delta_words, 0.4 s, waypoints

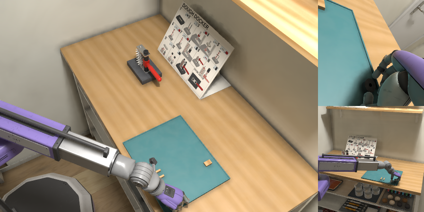R 56 1157 466, 0 100 -1, 97 0 -25, 13, tips 17 25 104, 17 71 105, 6 36 86, -9 31 78, -18 32 70. Base. Camera 1172, 0 78 63, 100 0 0

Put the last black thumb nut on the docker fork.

R down 7 open 1t500499500i500500501m500500501r500500500l500500500 B500500500
